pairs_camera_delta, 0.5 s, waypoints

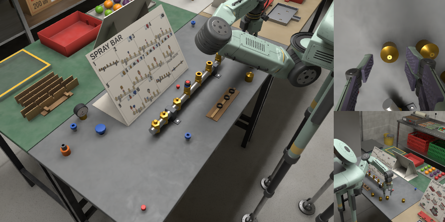R 360 -300 1291, 0 67 75, 42 68 -60, 52. Base. Camera 830, 0 -67 -75

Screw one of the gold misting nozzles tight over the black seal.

position x=+0 y=+29 z=+28 grip=-7 | base forward=+0 left=+0 turn_left=+0.0
